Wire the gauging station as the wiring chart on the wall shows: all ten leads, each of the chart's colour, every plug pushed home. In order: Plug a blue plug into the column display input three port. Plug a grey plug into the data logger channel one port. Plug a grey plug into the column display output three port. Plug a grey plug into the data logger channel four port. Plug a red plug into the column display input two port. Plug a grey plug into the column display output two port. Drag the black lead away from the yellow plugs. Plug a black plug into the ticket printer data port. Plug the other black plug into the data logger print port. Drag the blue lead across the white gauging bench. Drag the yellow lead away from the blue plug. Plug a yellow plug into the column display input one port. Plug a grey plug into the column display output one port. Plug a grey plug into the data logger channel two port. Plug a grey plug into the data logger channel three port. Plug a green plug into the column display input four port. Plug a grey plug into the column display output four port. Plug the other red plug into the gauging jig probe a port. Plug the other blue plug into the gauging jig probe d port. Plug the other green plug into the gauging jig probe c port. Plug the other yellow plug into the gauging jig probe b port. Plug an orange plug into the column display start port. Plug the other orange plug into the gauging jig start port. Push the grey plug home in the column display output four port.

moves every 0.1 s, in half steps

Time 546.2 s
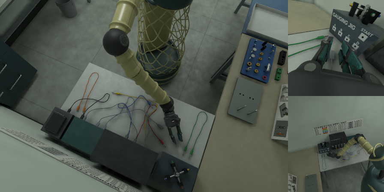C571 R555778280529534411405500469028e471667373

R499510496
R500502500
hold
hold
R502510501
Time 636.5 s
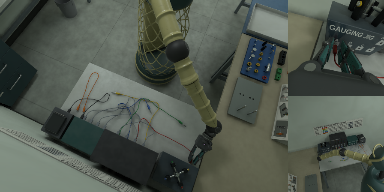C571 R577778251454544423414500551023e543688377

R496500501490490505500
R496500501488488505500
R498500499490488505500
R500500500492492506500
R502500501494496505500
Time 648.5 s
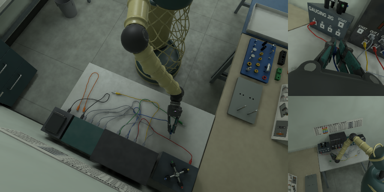C571 R547775293485533407401500515013e492655370

R507500490
R503500497500502500500
hold
hold
R504502489500506500500
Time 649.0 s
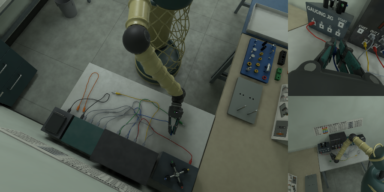C571 R547775292483533407402500518013e494656370

R506504475500514500500
R507506462500520500500
R505508456500522500500
R505508457500522500500
R502506461500520500500
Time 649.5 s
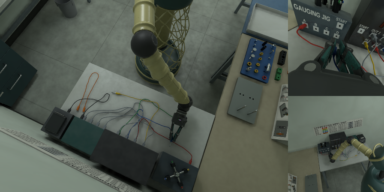C571 R549777281467534412407500536013e502663369

R500504466500516500500
R497502470500512500500
R495502475
R496500480
R495498482
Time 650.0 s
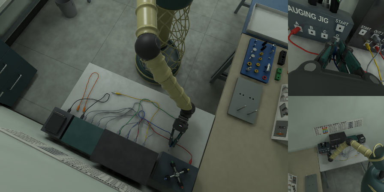C571 R547778274460534415409500542013e506667369

R496498486
R497500491
R496500493e509500499
hold
hold
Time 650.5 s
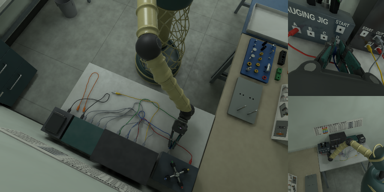C571 R547778272461534414409500542013e507668369

hold
R500498500
hold
hold
R501498498
R499496498
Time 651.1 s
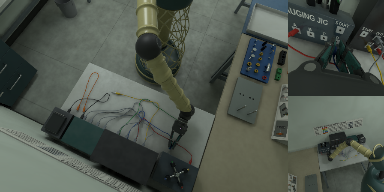C571 R546778271461534415409500542013e507667369

R497498495
R497498495
R497500495
R498498493
hold
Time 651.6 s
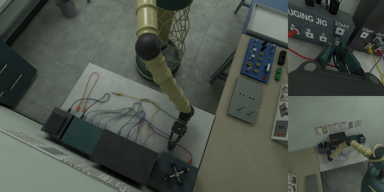C571 R546778270460534415409500542013e507668369

hold
R500498500
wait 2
R497498495
R495498488
R494498486
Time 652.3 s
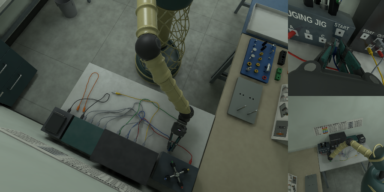C571 R545778268460534415409500542013e506668369

R495500488
R494500486
R493500483498500501500
R493500483
R491498481
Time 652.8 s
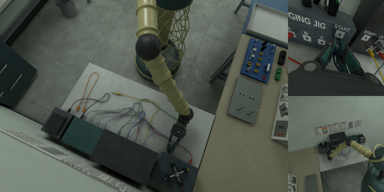C571 R544778266460534415409500542013e507669369

R490498478
R489498480
R493498483
hold
hold
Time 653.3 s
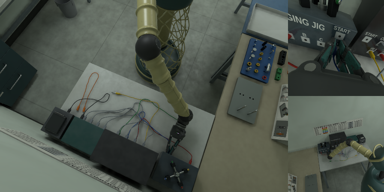C571 R543778264460534415409500542013e506670369

R496498493
R499498498
R500498500
R501498504
R503498505
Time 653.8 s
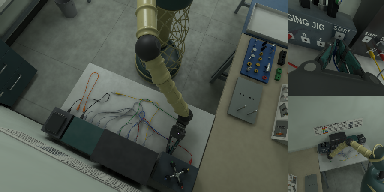C571 R543778264460533414409500542013e506670369

hold
hold
R501498504500500500514
hold
hold
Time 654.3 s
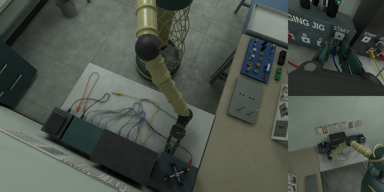C571 R543777264460533414409500542027e506669369

hold
R504498507
R509490517
R515482527
R517476534
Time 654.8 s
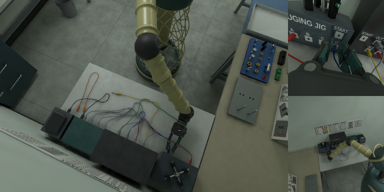C571 R545775269461533414409500542027e506667369

R513482531
R505492516
hold
hold
hold
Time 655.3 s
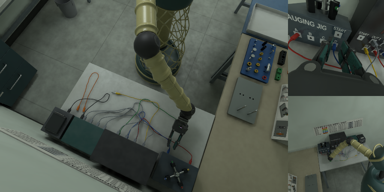C571 R546774272460533414409500542027e505664369

R508492515500490500500
R514486529502480501500
R512484535502474501500
R512486537500472500500
R512488535500472500500
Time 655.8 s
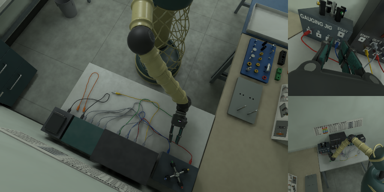C571 R549770280478534408403500523027e499657369

R513488533502470501500
R512488535502470499500
R512486535501472498500
R512488535500472500500e469472505
R513492533502470501500
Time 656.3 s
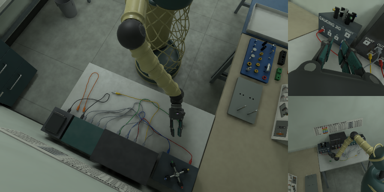C571 R552767289503535406400500497027e489649371

R514496529502470501500
R510504528500470500500
R511504524500470500500
R511506524502470501500
R513504525502470501500
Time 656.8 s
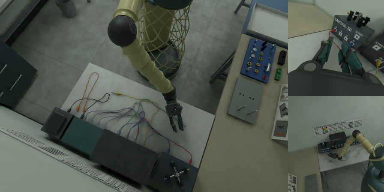C571 R555768296528536411405499470027e480646372

R513504525500470500500e470498508
R511504524500470500500
R511506524500472500500
R510506522501474498500
R510506522502474501500
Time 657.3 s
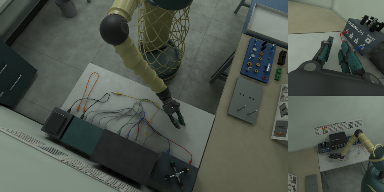C571 R559770302549536421415500447027e472647374

R510506522502474501500
R511504520500476500500e459518511
R507504519500480500500e448530513
R505502516500480500500
R508502515501480498500e460520513
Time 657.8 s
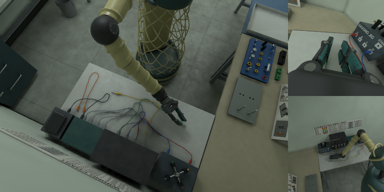C571 R561770307564536432427500431027e462651377

R508504515500482500500e460528513
R507504512500484500500e460532513
R503506509500486500500e469526512
R501516509
R503518505500496500500
